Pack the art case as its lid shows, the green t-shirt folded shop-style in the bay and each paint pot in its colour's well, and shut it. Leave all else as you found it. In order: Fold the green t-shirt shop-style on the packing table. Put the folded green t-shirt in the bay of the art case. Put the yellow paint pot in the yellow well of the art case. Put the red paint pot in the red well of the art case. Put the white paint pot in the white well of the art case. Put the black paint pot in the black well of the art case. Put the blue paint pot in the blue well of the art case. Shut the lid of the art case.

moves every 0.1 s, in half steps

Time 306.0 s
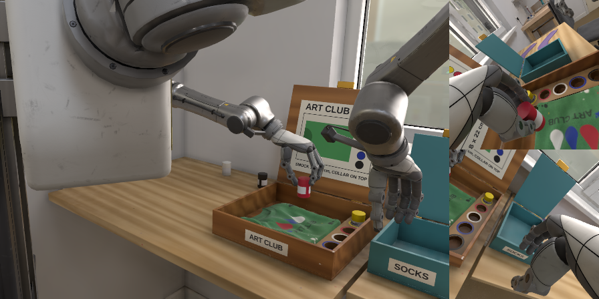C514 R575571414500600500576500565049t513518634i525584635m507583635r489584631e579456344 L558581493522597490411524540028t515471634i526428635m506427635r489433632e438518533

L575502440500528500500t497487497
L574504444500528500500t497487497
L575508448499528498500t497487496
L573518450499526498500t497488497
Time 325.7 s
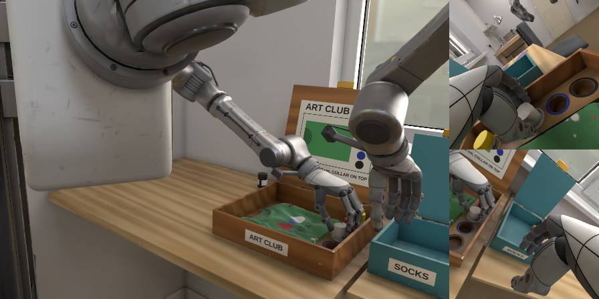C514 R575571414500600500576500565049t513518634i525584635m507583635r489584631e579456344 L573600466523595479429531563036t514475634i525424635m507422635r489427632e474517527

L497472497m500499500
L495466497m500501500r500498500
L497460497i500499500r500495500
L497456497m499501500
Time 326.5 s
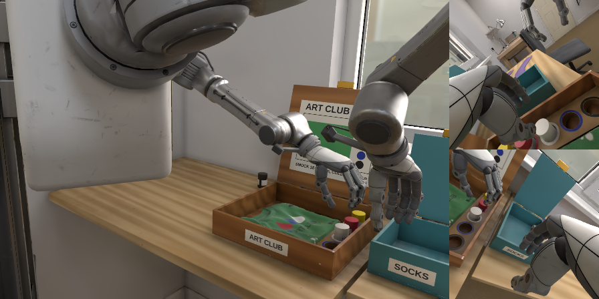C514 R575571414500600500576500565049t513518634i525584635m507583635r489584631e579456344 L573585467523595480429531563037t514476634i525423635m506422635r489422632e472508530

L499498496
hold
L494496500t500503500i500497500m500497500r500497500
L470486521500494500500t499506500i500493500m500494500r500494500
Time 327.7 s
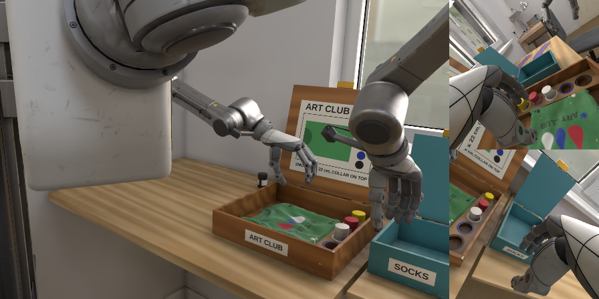C514 R575571414500600500576500565049t513518634i525584635m507583635r489584631e579456344 L548579493528595486415531542053t513484634i525415635m506415635r489414632e433508535

L440498569502474501500
L444498567502476499500
L446498567500476500500
L451498570501476502500
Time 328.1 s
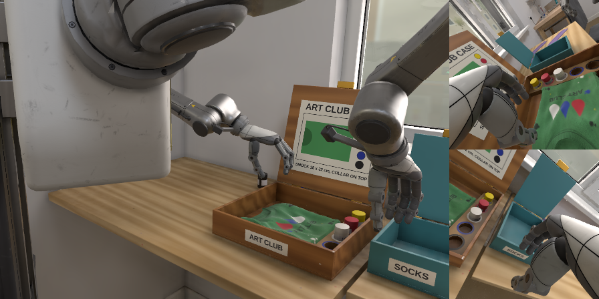C514 R575571414500600500576500565049t513518634i525584635m507583635r489584631e579456344 L536579508529595492408530525053t513484634i525415635m506415635r489414632e416507533

L457498570501476502500
L461498575502478499500
L460500582502480499500
L462504587500480500500
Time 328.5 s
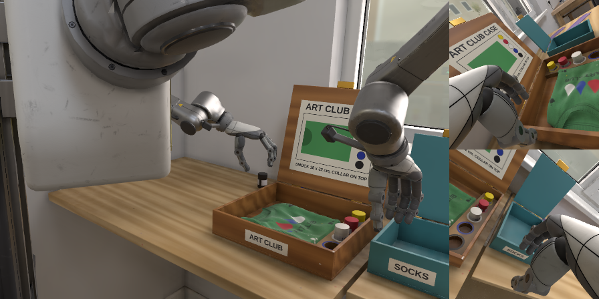C514 R575571414500600500576500565049t513518634i525584635m507583635r489584631e579456344 L527579526529596497405530510053t513484634i525415635m506415635r489414632e406504530

L468504588500482500500
L479506587502482499500
L491508586502482499500
L502508581502484501500
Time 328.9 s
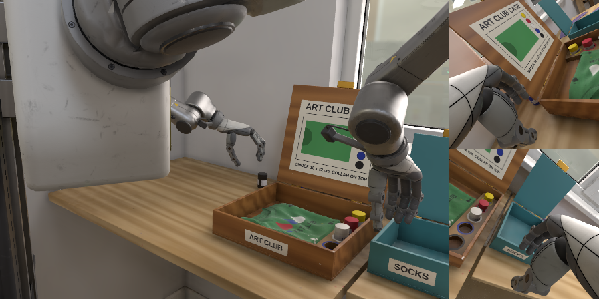C514 R575571414500600500576500565049t513518634i525584635m507583635r489584631e579456344 L523581546530595500405530497053t513484634i525415635m506415635r489414632e405502530

L511510576502486501500
L523514577500488500500
L532518578500492500500
L538522577502494499500
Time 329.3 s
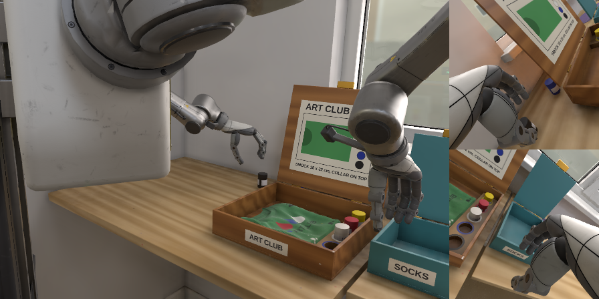C514 R575571414500600500576499565049t513518634i525584635m507583635r489584631e579456344 L527584564529596502405529489053t513484634i525415635m506415635r489414632e416500534

L542524567502494499500
L543532548
L539536529502498501500
L526532511
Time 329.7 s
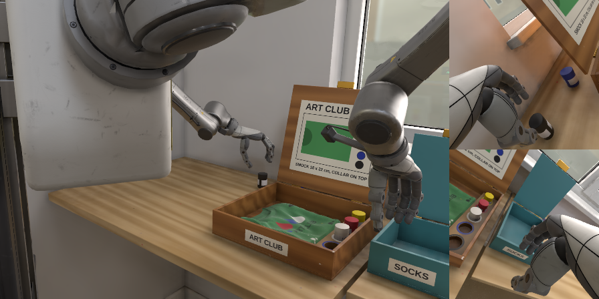C514 R575571414500600500576500565049t513518634i525584635m507583635r489584631e579456344 L536592576529596503405529487053t513484634i525415635m506415635r489414632e433502536

L511522503
L501510498
hold
hold
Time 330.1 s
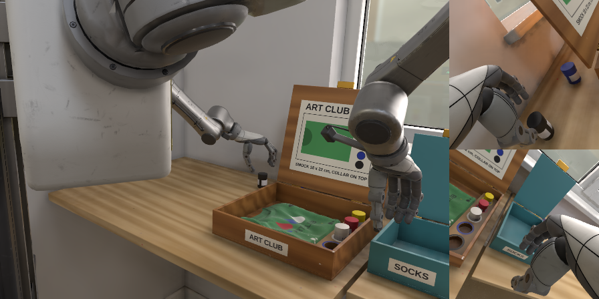C514 R575571414500600500576499565049t513518634i525584635m507583635r489584631e579456344 L538595577529596504405529487053t513484634i525415635m506415635r489414632e435505536

hold
hold
L499498496
L498504494
L498512492
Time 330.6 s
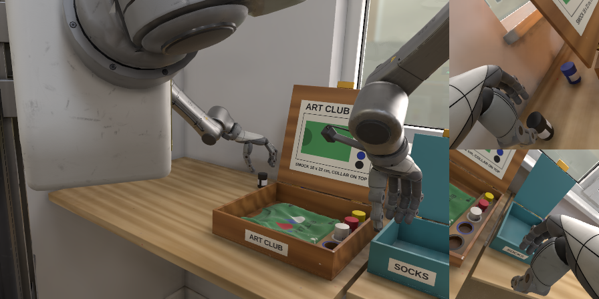C514 R575571414500600500576500565049t513518634i525584635m507583635r489584631e579456344 L538596576529596504405529487053t513484634i525415635m506415635r489414632e435505536

L498520492
L500524494
L498522494
L499520496
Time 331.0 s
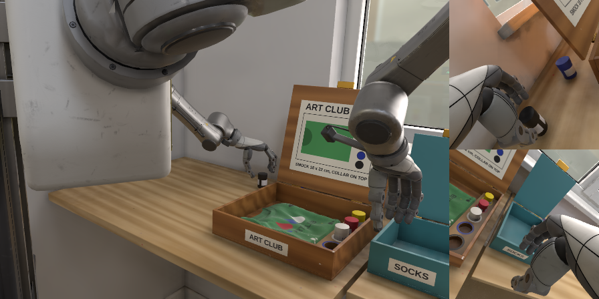C514 R575571414500600500576500565049t513518634i525584635m507583635r489584631e579456344 L538601576529596504405529487053t513484634i525415635m506415635r489414632e436510535

L499514496
L499510496
L499506496
hold
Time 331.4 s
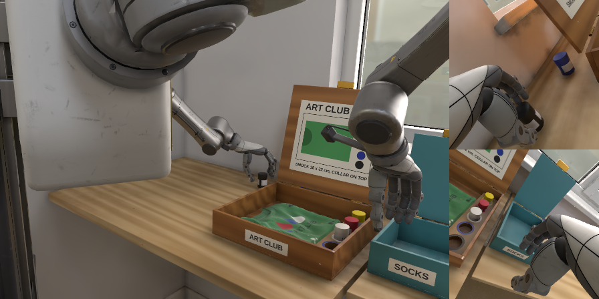C514 R575571414500600500576500565049t513518634i525584635m507583635r489584631e579456344 L538604576529596504405529487053t513484634i525415635m506415635r489414632e438512534

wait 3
L497496497t500498500i500501500m500501500r500502500
Lt501494500i500505500m500505500r500506500
L497498497t501491500i500508500m500508500r500509500
Lt502489500i500511500m500510500r500511500
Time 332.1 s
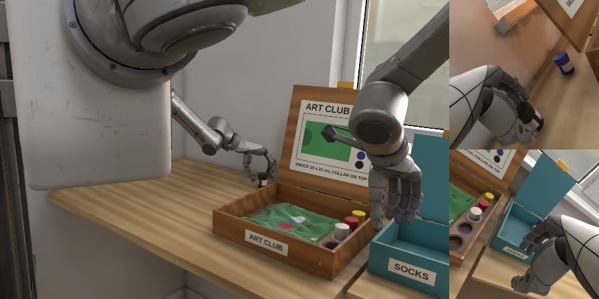C514 R575571414500600500576500565049t513518634i525584635m507583635r489584631e579456344 L538604576529596504405529487044t514479634i525419635m506419635r489420632e437512534

Lt500500501i499500500m500499500r500504500
Lt500496500i499502500m500501500r500503500
Lt501490498i499505499m500503499r500502500
Lt501485497i500509499m500506499
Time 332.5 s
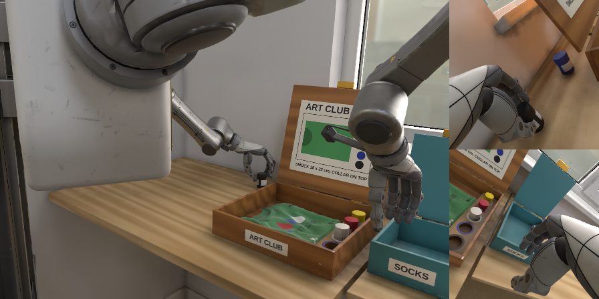C514 R575571414500600500576500565049t513518634i525584635m507583635r489584631e579456344 L538604576529596504405529487033t515473634i524424635m506423635r489426632e437512534

Lt501488497i500507499m500505499r500503500
Lt500489498i500507499m500505499r500503500
Lt500489498m500506499
Lt500489498
L499496496t501488497i499507498m500506499r500502500
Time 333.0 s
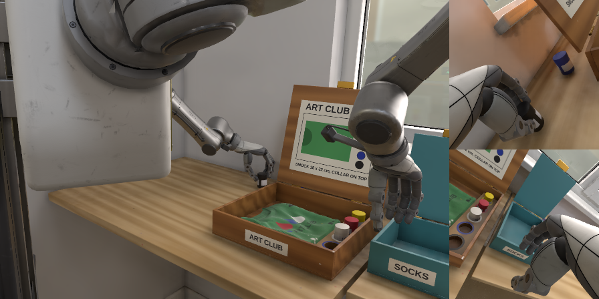C514 R575571414500600500576500565049t513518634i525584635m507583635r489584631e579456344 L538604576529596504405529487029t515471634i525427635m506424635r489430632e437512534

L499492496t501487497i499508499m500506499
L498486494t501487497
L496476495t501487497
L490466493t501487497i499507498
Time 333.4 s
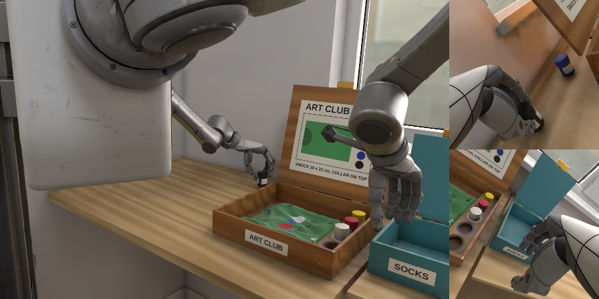C514 R575571414500600500576500565049t513518634i525584635m507583635r489584631e579456344 L538602576529596504405529487028t515471634i525427636m506425636r489431632e436511535

L474442482t501488497
L458426470500502500500t501489497i499506498
L451430458500506500500t501489497
L453448444499508498500t501488497
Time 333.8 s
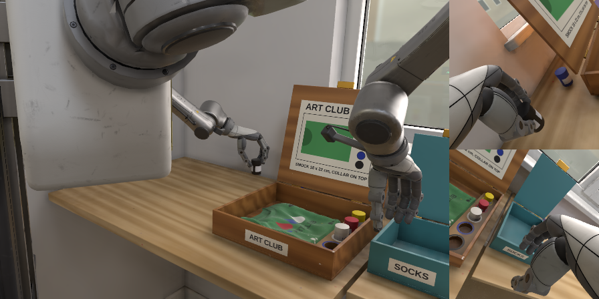C514 R575571414500600500576500565049t513518634i525584635m507583635r489584631e579456344 L530589571529596504405529488028t515471634i525428635m506425636r489431632e423501535

L460464430499510498500t501486496
L464474417498512501500t501486496
L472480406498512501500t501486496
L476484399500514500500t501487497i499507498
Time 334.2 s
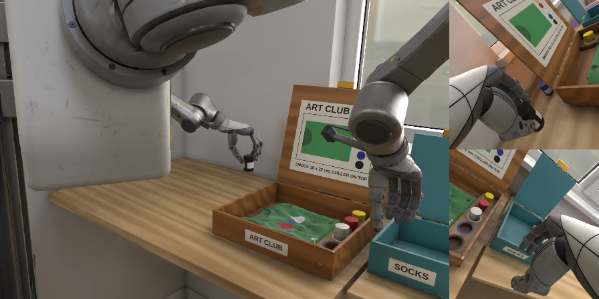C514 R575571414500600500576500565049t513518634i525584635m507583635r489584631e579456344 L523582554529596502404529496028t515471634i525427635m506425636r489431632e408500532

L481488402500516500500t501487497m500506498
L485492409498518499500t501487497
L493496407498520499500t501486497
L500496404498520501500t501486497
